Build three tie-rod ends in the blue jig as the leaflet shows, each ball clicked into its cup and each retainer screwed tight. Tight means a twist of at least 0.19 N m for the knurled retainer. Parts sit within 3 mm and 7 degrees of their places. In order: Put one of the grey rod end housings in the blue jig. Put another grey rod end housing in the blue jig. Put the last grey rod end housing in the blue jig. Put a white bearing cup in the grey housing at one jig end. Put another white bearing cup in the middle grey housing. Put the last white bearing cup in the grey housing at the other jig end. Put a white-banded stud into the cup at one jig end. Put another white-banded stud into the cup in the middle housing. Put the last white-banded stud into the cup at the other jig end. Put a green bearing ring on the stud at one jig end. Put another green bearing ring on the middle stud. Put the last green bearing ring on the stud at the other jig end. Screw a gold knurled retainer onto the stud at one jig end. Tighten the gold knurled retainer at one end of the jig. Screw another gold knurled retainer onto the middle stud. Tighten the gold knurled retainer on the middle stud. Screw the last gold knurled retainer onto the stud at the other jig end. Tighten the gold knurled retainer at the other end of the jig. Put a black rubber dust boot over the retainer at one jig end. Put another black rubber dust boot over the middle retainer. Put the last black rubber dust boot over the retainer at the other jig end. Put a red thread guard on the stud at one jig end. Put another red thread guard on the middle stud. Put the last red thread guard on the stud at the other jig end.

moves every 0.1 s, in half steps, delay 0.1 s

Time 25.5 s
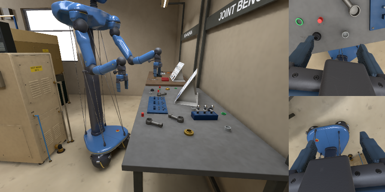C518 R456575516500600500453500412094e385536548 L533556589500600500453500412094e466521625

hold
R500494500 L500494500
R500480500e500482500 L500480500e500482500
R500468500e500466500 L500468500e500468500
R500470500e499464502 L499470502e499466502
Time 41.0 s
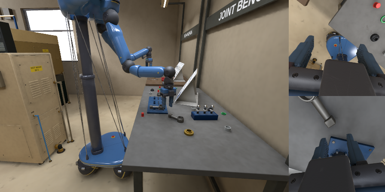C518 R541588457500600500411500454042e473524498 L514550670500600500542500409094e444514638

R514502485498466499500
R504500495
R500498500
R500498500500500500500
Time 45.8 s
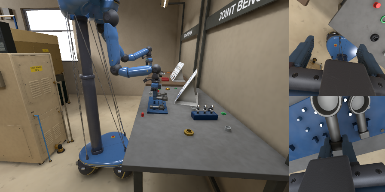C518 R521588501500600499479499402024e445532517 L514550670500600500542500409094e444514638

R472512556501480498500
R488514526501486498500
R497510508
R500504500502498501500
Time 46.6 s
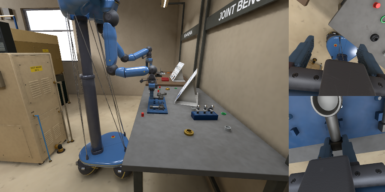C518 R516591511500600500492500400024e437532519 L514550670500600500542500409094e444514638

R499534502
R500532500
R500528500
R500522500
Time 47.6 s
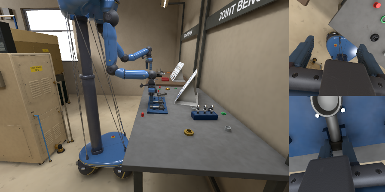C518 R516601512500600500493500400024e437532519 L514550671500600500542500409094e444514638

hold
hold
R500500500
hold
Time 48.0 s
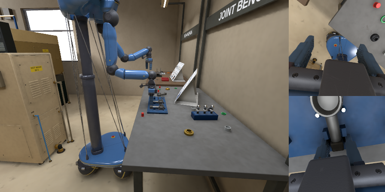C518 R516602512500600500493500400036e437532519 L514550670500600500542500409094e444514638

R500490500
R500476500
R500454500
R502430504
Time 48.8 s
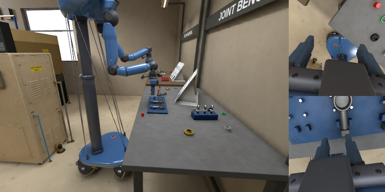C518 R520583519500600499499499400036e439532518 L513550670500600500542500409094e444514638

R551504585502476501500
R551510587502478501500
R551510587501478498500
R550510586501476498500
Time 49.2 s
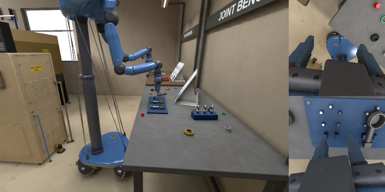C518 R531584538500600499516499401042e452531520 L514550671500600500542500409094e444514638

R550510586502476501500
R550510586502476501500
R551510587501478498500
R550510586501478498500
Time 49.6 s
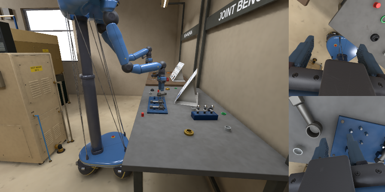C518 R542586557499600499534500406042e466528528 L514550671500600500542500409094e444514638

R548508585501478498500
R546508581501478498500
R539506568501482498500
R527504546500488500500
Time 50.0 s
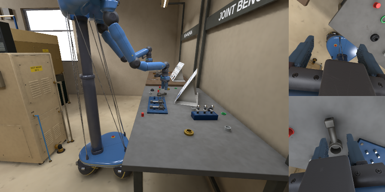C518 R553588576500600499549499413042e480520538 L514550671500600500542500409094e444514638

R514502524502492501500
R505500509
R500500500501500498500
hold
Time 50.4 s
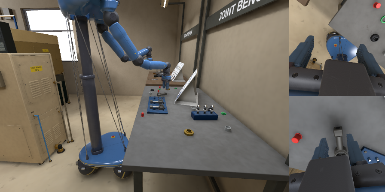C518 R556589581500600500553500415042e487516543 L514550671500600500542500409094e444514638

hold
hold
hold
hold
R500500500
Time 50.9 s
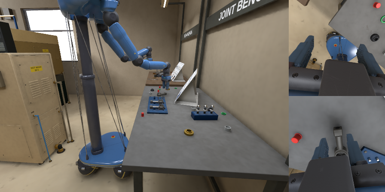C518 R555589580500600500553500415042e486516543 L514550671500600500542500409094e444514638

hold
R500500500
hold
R500502500
R500516497500504500500
R498532496500508500500
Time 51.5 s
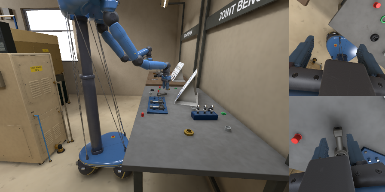C518 R555589580500600500553500415042e486516543 L514550671500600500542500409094e444514638

R500546497500508500500
R500552497500506500500
R500546497
R500534500500502500460
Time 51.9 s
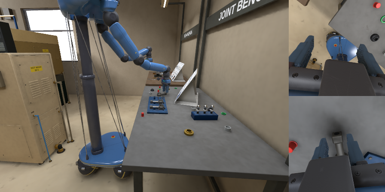C518 R555599580500600500548500413042e489514544 L514550671500600500542500409094e444514638

R502518501501502498460
R500506500501500498460
hold
R498500499500500500468
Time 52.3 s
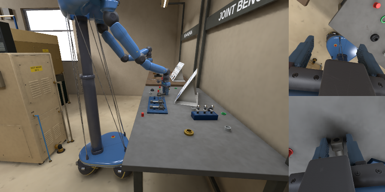C518 R556604580500600500548500412032e491512545 L514550671500600500542500409094e444514638

hold
hold
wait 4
R500486500500484500500
R497472498500464500500
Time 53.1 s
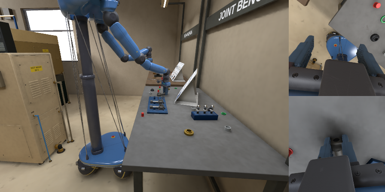C518 R555604580500600500549500413024e491512545 L514550671500600500542500409094e444514638

R490458490500440500500
R477452477499416502500
R461464459499404502500
R447482444500400500500
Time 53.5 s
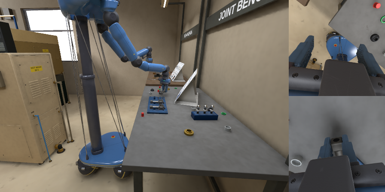C518 R552595576500600500586500450024e484518541 L514550671500600500542500409094e444514638

R439492438500400500500
R439494438497400500500
R442494438497398500500
R439494438499398502500
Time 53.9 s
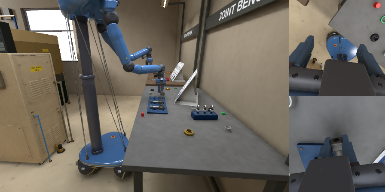C518 R539593562501600500597499524024e468527531 L514550670500600500542500409094e444514638

R439494438500400500500
R439494438498400499500
R441492439497400500500
R446492443497406500500
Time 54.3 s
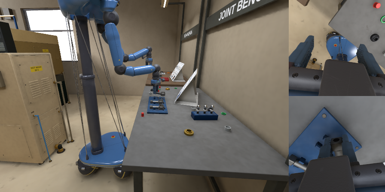C518 R526592549501600500552499585024e452531522 L514550671500600500542500409094e444514638

R459494458500430500500
R472498474500456500500
R487498487498478499500
hold
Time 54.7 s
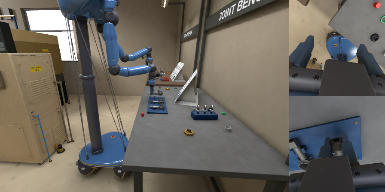C518 R518591540500600500508499600024e441532518 L514550670500600500542500409094e444514638

hold
R500514500500500500500
R500528500
R500534500
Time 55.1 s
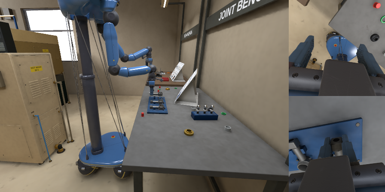C518 R518593540500600500507500600024e441532518 L514550671500600500542500409094e444514638

R500532500
R498526499
R498520499
R500512500
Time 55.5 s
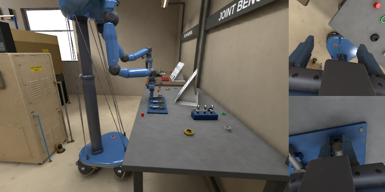C518 R517600540500600500507500600024e441532518 L514550671500600500542500409094e444514638

hold
R500502500
hold
R500504500500500500515
R500504500500500500512
hold
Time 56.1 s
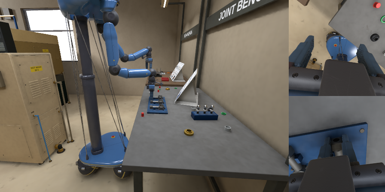C518 R518601540500600500507500600024e442532518 L514550670500600500542500409094e444514638

hold
R500496500
R498484499
R497468500
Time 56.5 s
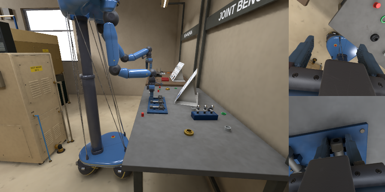C518 R518601540500600500507500600036e442532518 L514550671500600500542500409094e444514638

R499442504
R500422513500498500500
R500432536500490500500
R500454563500480500510
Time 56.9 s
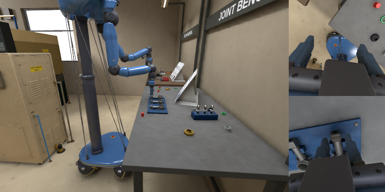C518 R518589542500600500507500600036e441532518 L514550670500600500542500409094e444514638

R499486583500476500500
R501512594500474500500
R500524598500472500500
R498526597502472501500
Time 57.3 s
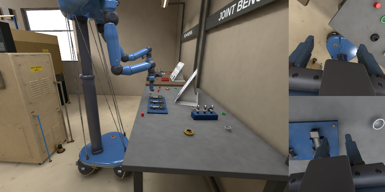C518 R517585558501600500490500599042e447532521 L514550670500600500542500409094e444514638

R499526593502472501500
R500524586502476501500
R500516566500482500500
R501510541501488498500
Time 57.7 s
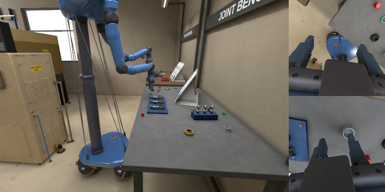C518 R517591579500600499470501595046e455530529 L514550671500600500542500409094e444514638

R500504520
hold
hold
hold
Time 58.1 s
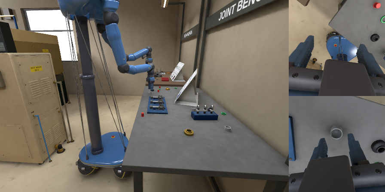C518 R517592585500600500464501593046e457530532 L514550671500600500542500409094e444514638

R500508500
R500518500
R498528499
R498534499
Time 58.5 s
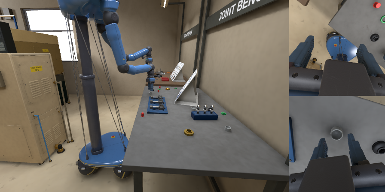C518 R517594584500600500465500594046e457529532 L514550671500600500542500409094e444514638

R498530499
R498518499500500500460
R498508499500500500460
R500504500500500500460
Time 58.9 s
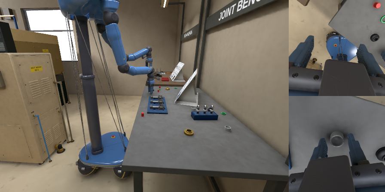C518 R517601584500600500465500594046e457529532 L514550671500600500542500409094e444514638

hold
hold
R500500500500500500468
hold
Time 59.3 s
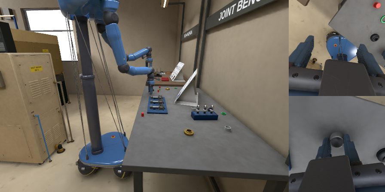C518 R517601584500600500465500594030e457529533 L514550671500600500542500409094e444514638

hold
hold
R498482499500510500500
R500466493500526500500
R506456466500550500500
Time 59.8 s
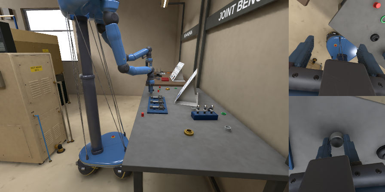C518 R517599584500600500470500595029e457529532 L514550671500600500542500409094e444514638

R509456436500572500500
R513468411500578500500
R515484398499576502500
R515492393499576502500
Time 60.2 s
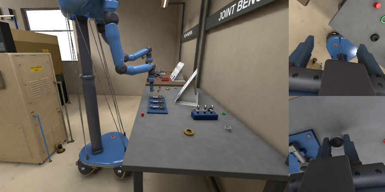C518 R519591569500600500522500598029e453531526 L514550671500600500542500409094e444514638

R517492392500576500500
R516490394498574499500
R516490394497574500500
R516492394497574500500
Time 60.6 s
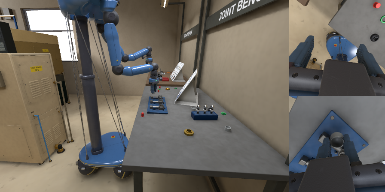C518 R523589545500600501572499570029e447532521 L514550670500600500542500409094e444514638

R515492393499576502500
R516492391500576500500
R517490392498574499500
R517490392497574500500
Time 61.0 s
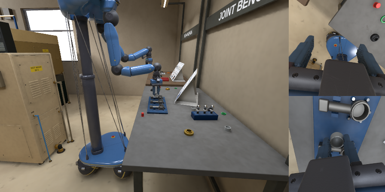C518 R527587522500600501598500519029e447532519 L514550671500600500542500409094e444514638

R517490392497574500500
R517490392497574500500
R516492394499572502500
R517498397500570500500
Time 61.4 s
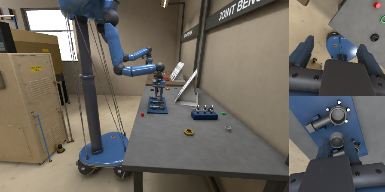C518 R530584499500600501593500463029e451531516 L514550671500600500542500409094e444514638

R515504405498568499500
R510510437497556500500
R505514471499540502500
R502510491500520500500
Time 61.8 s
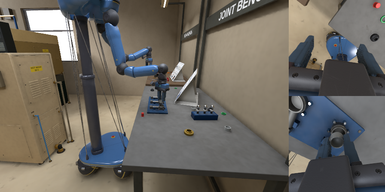C518 R533586482500600500567500426029e458530511 L514550670500600500542500409094e444514638

R501502498498506499500
hold
hold
R498510499
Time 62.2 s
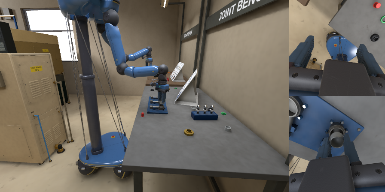C518 R533587481500600500562500422029e459530511 L514550671500600500542500409094e444514638

R498520499
R500524500
R500524500
R500520500
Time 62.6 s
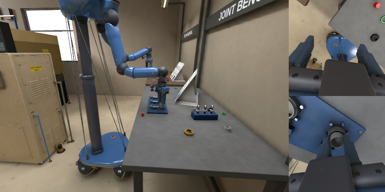C518 R533591481500600500563500422029e459530511 L514550670500600500542500409094e444514638

R500516500
R500510500
hold
hold
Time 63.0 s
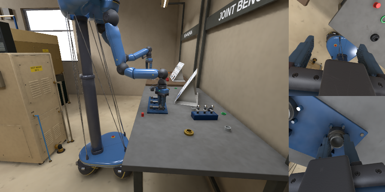C518 R533594481500600500563500422029e459530511 L514550670500600500542500409094e444514638

R500498500500500500515
R500498500500500500513
hold
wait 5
R500498500
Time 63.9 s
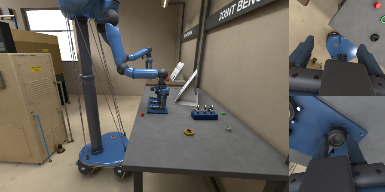C518 R533594481500600500563500422042e459530511 L514550671500600500542500409094e444514638

R500482500
R500462500
R499434502
R497416500
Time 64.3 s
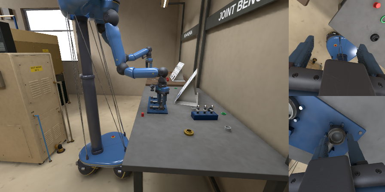C518 R533590481500600500563500422042e459530511 L514550670500600500542500409094e444514638

R498428499
R500452500
R500476500
hold
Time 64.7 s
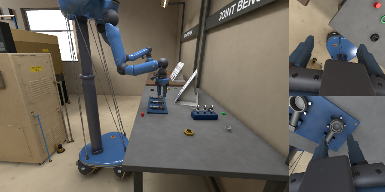C518 R533575481501600500563499422042e460530511 L514550671500600500542500409094e444514638

hold
hold
hold
B500496502
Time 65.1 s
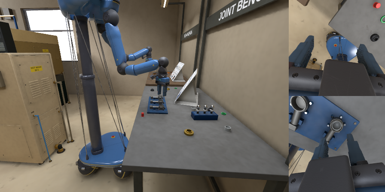C518 R533574481500600500563500422042e460530511 L514550670500600500542500409094e444514638

B500489506
B500480510
B500472513
B501465516
